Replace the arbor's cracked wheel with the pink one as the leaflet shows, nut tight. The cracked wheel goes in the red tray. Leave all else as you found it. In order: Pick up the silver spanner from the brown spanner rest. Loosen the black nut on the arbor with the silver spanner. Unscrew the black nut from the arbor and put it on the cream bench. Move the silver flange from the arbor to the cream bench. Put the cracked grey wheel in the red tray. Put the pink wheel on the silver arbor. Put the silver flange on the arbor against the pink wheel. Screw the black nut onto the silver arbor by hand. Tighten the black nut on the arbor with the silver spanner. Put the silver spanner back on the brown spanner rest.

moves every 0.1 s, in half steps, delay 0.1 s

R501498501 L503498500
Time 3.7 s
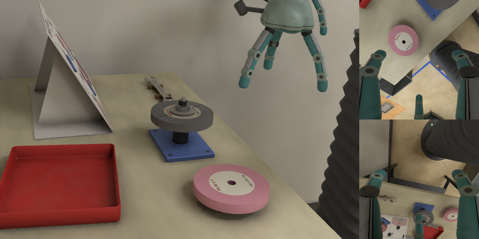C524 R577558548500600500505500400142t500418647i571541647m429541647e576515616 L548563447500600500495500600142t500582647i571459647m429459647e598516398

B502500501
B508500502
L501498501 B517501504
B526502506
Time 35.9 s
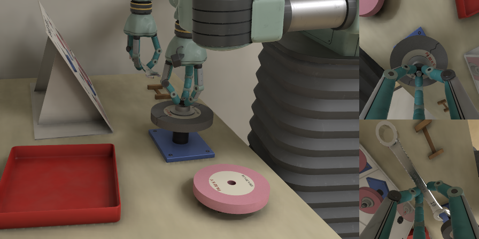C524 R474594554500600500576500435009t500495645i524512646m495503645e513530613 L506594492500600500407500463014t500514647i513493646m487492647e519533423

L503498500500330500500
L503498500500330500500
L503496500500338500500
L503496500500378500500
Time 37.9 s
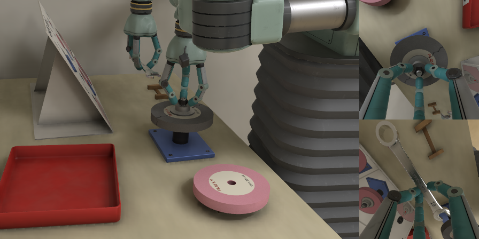C524 R474594555500600500576500435009t500495645i524512646m495503645e513530613 L506594492500600500403500476029t500522646i520488646m481490647e518532423

L504498498500668500500
L501496499500668500500
L501496499500668500500
L501496499500666500500
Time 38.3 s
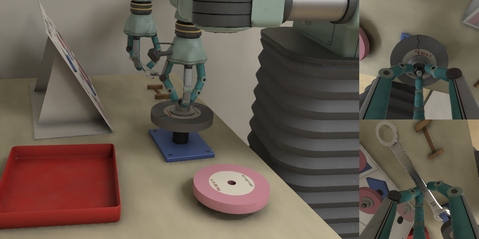C524 R474594554500600500576500435009t500495645i524512646m495503645e513531613 L506594492500600500413500550028t500522646i519489646m481489646e518526423

L503498497500666500500
L503498497500666500500
L504498498501668499500
L504496498501668499500
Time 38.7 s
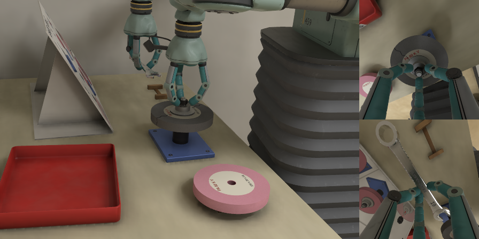C524 R474594554500600500576500435009t500495645i524512646m495503645e513531613 L506594492500600499480501598028t500522646i519489646m481489646e518519425

L503496500501668499500
L503498497500668500500
L503498497500668500500
L503498497500668500500
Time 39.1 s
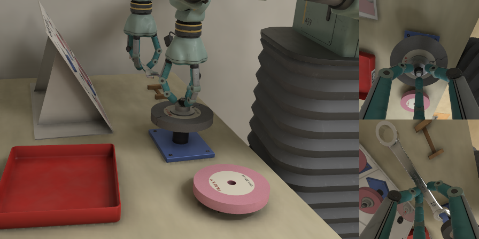C524 R474594555500600500576500435009t500495645i524512646m495503645e513531613 L506594492500600500562500579028t500522646i519489646m481489646e518513426

L503496497500668500500
L501496499500668500500
L503496500500660500500t500497500i497502500m503501500
L503498500500624500500t500496500m503502500
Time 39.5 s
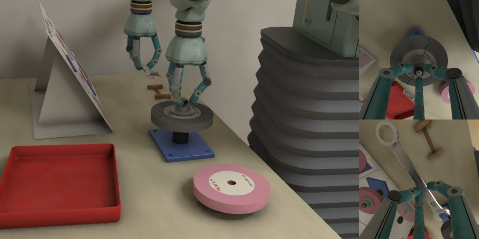C524 R474594554500600500576500435009t500495645i524512646m495503645e513531613 L506594492500600500600500504028t500522646i519489646m481489646e519508428

L504498498500580500500t500496500i496502500m503502500
L503498497500536500500t500496500i496502500m503502500
L503498497500502500500t500496500i496502500m503502500
L503496497500454500500t500496500i496502500m503502500
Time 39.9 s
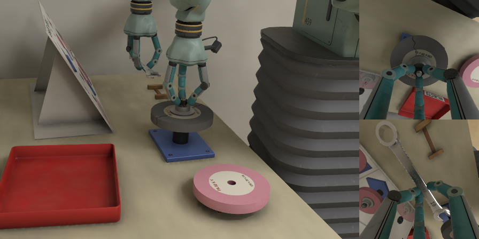C524 R474594555500600500576500435009t500495645i524512646m495503645e513531613 L506594492500600500592500462018t500517646i514491646m485491646e519506429

L501498499500408500500t500500501i496503500m504502500e496526490
L501498499500368500500t500498499i497502498m503502498
L503498497500346500500t500493496i491505495m508505495
L504498498501336501500t500489494i487506492m512508492
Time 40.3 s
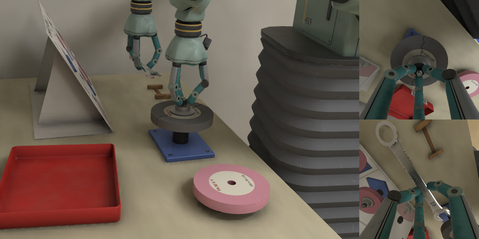C524 R474594554500600500576500435009t500495645i524512646m495503645e513530613 L506594492500600500600500505016t500516647i514493647m486492647e519508428

L504498498501332501500i487506492
L504496498501330501500
L504496498500330500500
L504496498500330500500
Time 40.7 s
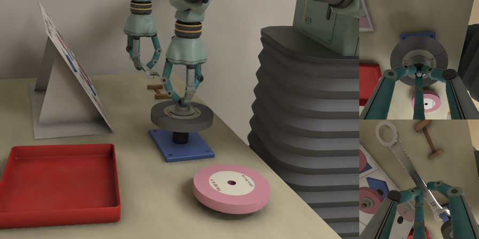C524 R474594554500600500576500435009t500495645i524512646m495503645e513530613 L506594492500600500553500585014t500515646i513492646m487492646e518514426

L504496498500330500500
L504496498500330500500
L504496498500330500500
L504496498500330500500
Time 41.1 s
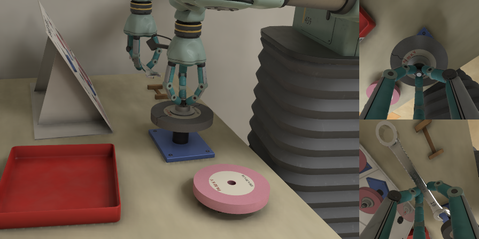C524 R474594554500600500576500435009t500495645i524512646m495503645e513530613 L506594492500600500480500598014t500515646i513493646m487492645e518518425

L504496498500330500500e500552492
L504496498499330501500
L504496498499330501500
L504496498499330501500
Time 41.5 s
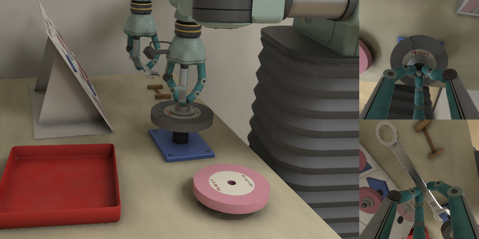C524 R474594554500600500576500435009t500495645i524512646m495503645e513530613 L506594492500600500407500538014t500515646i513493646m487492645e518527423

L503496500500330500500
L503496500500330500500
L503496500500330500500
L504496498500330500500
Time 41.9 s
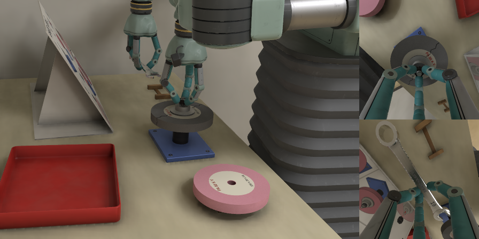C524 R474594554500600500576500435009t500495645i524512646m495503645e513530613 L506594492500600500412500453014t500515646i513493646m487492645e519534423

L503496500500330500500
L503496500501330501500
L503496500500336500500e507558510
L504496498499378501500
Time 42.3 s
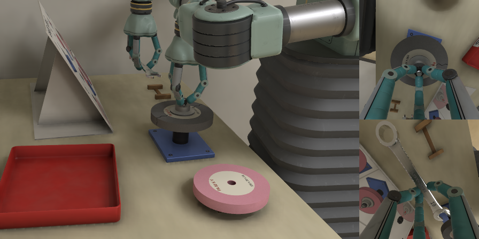C524 R474594554500600500576500435009t500495645i524512646m495503645e513530613 L506594492500600500478500402014t500515646i513493645m487493645e520542423

L504496498500426500500
L504496498500466500500
hold
hold
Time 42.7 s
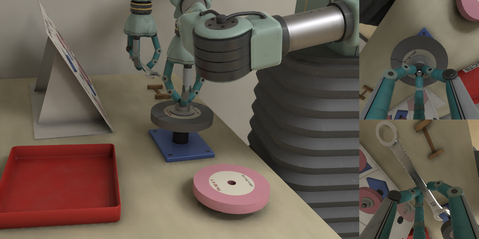C524 R474594555500600500576500435009t500495645i524512646m495503645e513530613 L506594492500600500511500401014t500515646i513493645m487493645e520546424

hold
hold
L501496499500504500500t500492497i491505496m508506496
L501496499500516500500t500497499i497502499m503502499
L501496499500556500500t500501500i501500500m499500500
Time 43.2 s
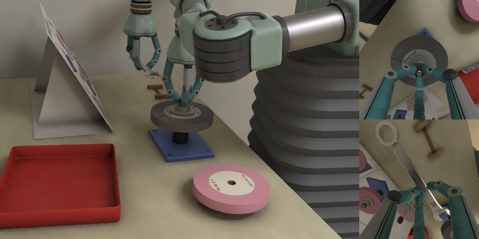C524 R474594554500600500576500435009t500495645i524512646m495503645e513530613 L506594492500600500511500401014t500515646i513492646m486493646e520545424

L501496499500600500500t500502500i502499500m498499500
L501498499500636500500t500503499i503499499m498498499
L503498497500656500500i503499500m498498500
L503498497500664500500t500502500i502499500
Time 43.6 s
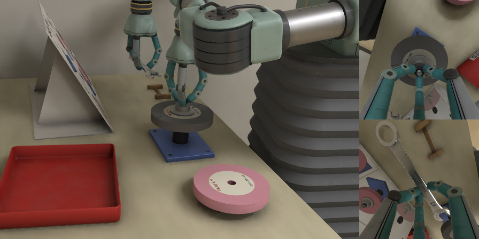C524 R474594554500600500576500435009t500495645i524512646m495503645e513530613 L506593492500600500463500407020t500519646i515491646m484492645e519539423

L503496497501666501500
L504496498500666500500t500501500i501499500
L504498498500666500500t500501500i502499500m499499500e497456497
L504498498500668500500t500502501m498499501
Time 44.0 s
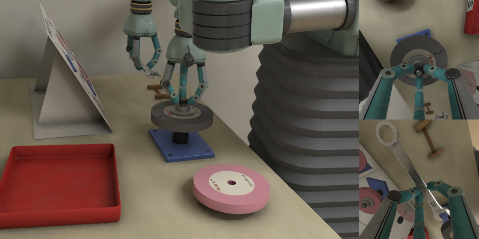C524 R474594555500600500576500435009t500495645i524512646m495503645e513530613 L506593492500600500410500456023t500520646i517490646m483491646e519533423

L504498498500668500500i502499501m498499501
L501496499500668500500m499499501
L501496499500668500500
L501498499500668500500
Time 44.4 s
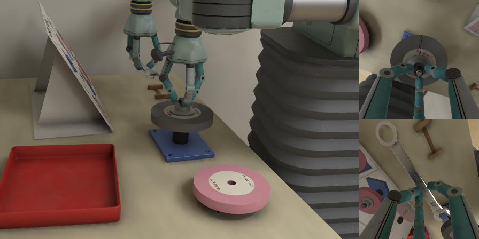C524 R474594554500600500576500435009t500495645i524512646m495503645e513531613 L506593492500600500408500540027t500522647i519489646m481490647e518526423

L503498497500668500500
L503498497500668500500
L504496498500666500500
L504496498500666500500
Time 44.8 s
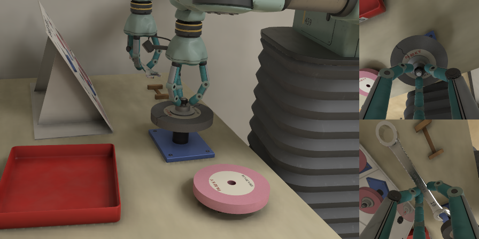C524 R474594554500600500576500435009t500495645i524512646m495503645e513530613 L506594492499600500470500596028t500522647i519489647m481489647e518519424

L503496500500668500500
L503498497500668500500
L503498497500668500500
L503498497500668500500
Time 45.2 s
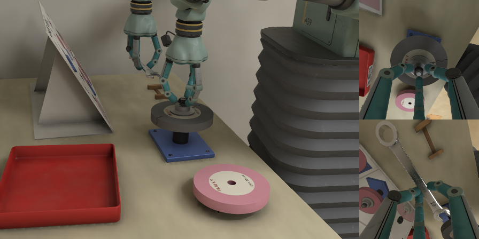C524 R474594555500600500576500435009t500495645i524512646m495503645e513531613 L506593492499600500562500579028t500522647i519489647m481489647e519511426

L503498497499668499500
L501498499499668499500
L503496500499660499500t500495500i496502500m504502500
L503496500500624500500t500494500i495503500m505503500
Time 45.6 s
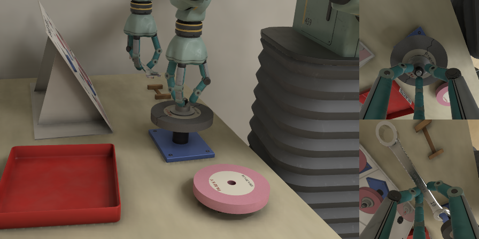C524 R474594554500600500576500435009t500495645i524512646m495503645e513531613 L506594492500600500599500515028t500522647i519489647m481489647e519508428

L504496498500580500500t500494500m505503500
L503498497500536500500t500494500i495503500m505503500
L503498497500502500500t500499500i495503500m501500500
L501498499500454500500t500498499i499501500m502501499
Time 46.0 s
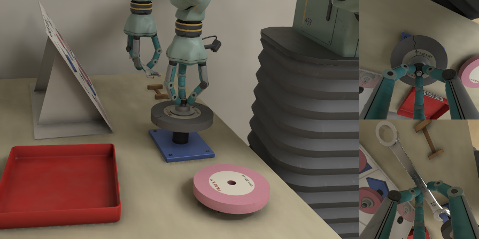C524 R474594555500600500576500435009t500495645i524512646m495503645e513531613 L506593492500600500593500462017t500516647i515492647m485492648e519505429

L501498499500408500500t500494497i494503497m508504496
L503498497501368501500t500490496i490505494m512507494e495532487
L503498497501346501500t500490495
L503498497501336501500i489505494m511507494
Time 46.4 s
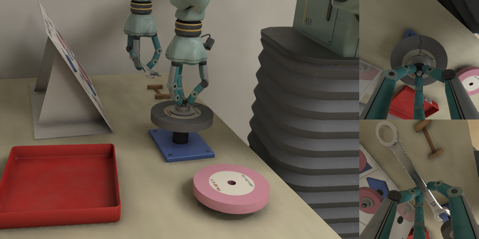C524 R474594555500600500576500435009t500495645i524512646m495503645e513530613 L506593492500600500600500505015t500515647i513493647m487492647e519508428

L501498499500332500500t500489495i488506493m512508493
L503496500500330500500i486507492m513509492
L503496497500330500500t500488495m514509492
L504496498500330500500t500488494
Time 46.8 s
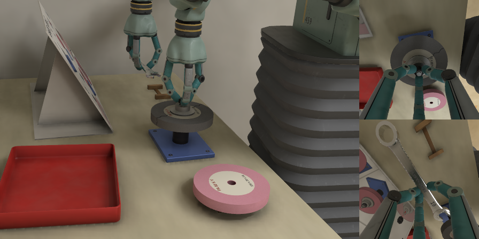C524 R474594555500600500576500435009t500495645i524512646m495503645e513530613 L506593492500600500570500571014t500515647i513493646m487492647e518512426

L504496498501330501500m514509492
L504496498500330500500
L504496498499330501500
L504496498500330500500
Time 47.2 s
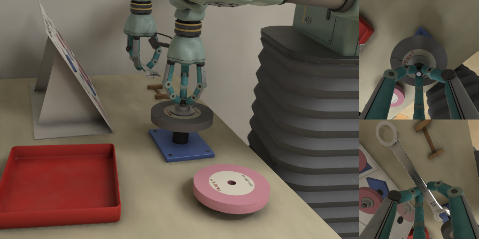C524 R474594554500600500576500435009t500495645i524512646m495503645e513530613 L506593492500600500480500598014t500514647i513493646m487492647e518519424

L504496498500330500500e500552492
L504496498500330500500
L504496498500330500500
L504496498500330500500
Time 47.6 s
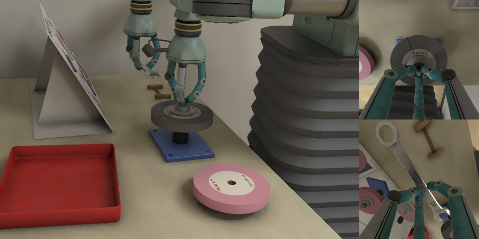C524 R474594554500600500576500435009t500495645i524512646m495503645e513530613 L506593492500600500418500557014t500514647i513493646m487492647e518524423

L504496498500330500500
L504496498500330500500
L504496498500330500500
L504496498500330500500
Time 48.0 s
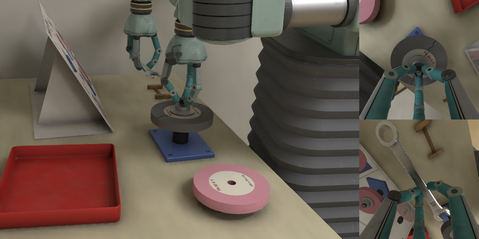C524 R474594554500600500576500435009t500495645i524512646m495503645e513530613 L506593492500600500404500474014t500515647i513493646m487492647e519531423

L504496498500330500500
L503496500500330500500
L503496500500338500500e506558511
L503496500500378500500
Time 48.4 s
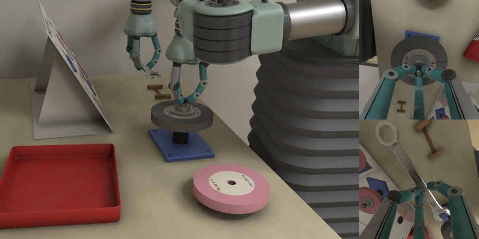C524 R474594554500600500576500435009t500495645i524512646m495503645e513530613 L506593492500600500458500409014t500515647i513493646m487492647e519539423

L503496500500424500500
hold
hold
hold
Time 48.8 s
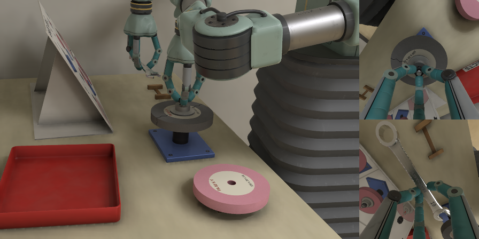C524 R474594554500600500576500435009t500495645i524512646m495503645e513530613 L506593492500600500510500400014t500515647i513493646m487492647e520545424

hold
L503498500500504500500t500491496i489505494m510507494
L503498500500516500500t500497498i496502498m504503498
L503496500500556500500t500501500i501500500m499500500
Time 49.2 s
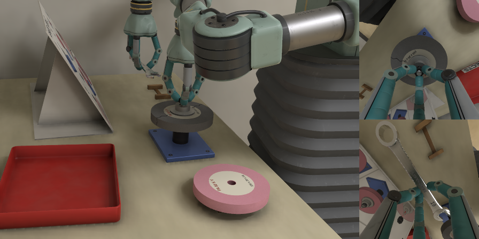C524 R474594554500600500576500435009t500495645i524512646m495503645e513530613 L506593492500600500510500400015t500515647i513493646m486493647e520545424

L503496500500600500500t500502500i502499500m498499500
L503498497500638500500t500502500i503498500m498497500
L503498497500656500500t500503500i504498500m497497500
L503498497500664500500t500505499i505497500m496497500
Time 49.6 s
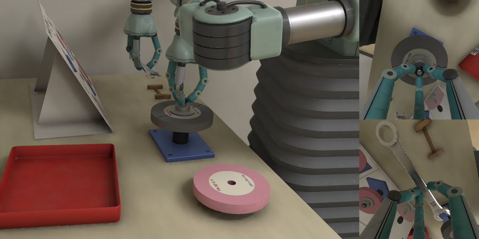C524 R474594555500600500576500435009t500495645i524512646m495503645e513530613 L506593492500600500454500411021t500519647i516491647m484491647e519539423

L503498497500666500500
L503496497500666500500t500502499i502499500
L503496497500666500500
L504496498500668500500
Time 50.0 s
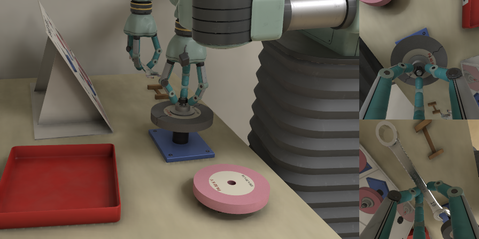C524 R474594555500600500576500435009t500495645i524512646m495503645e513530613 L506593492500600500406500466029t500523646i519489646m481489647e518532423

L504498498500668500500
L504498498501668499500e499460507
L503498497501668499500
L501496499500668500500
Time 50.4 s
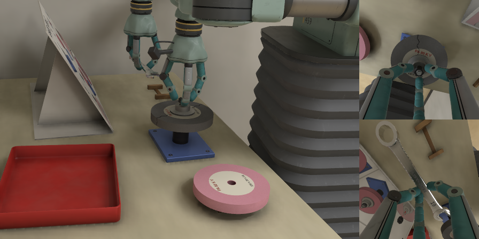C524 R474594554500600500576500435009t500495645i524512646m495503645e513530613 L506593492500600500413500549029t500522646i519489646m481489647e518524424

L501496499500668500500
L503496500500666500500
L504498498500666500500
L503498497500666500500
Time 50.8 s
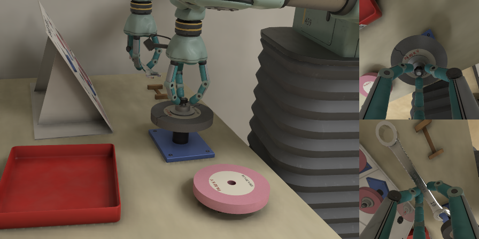C524 R474594554500600500576500435009t500495645i524512646m495503645e513531613 L506593492500600500481500598029t500522646i519489646m481489647e518518425

L503498497500668500500
L503496497500668500500
L503498497500668500500
L501496499500668500500
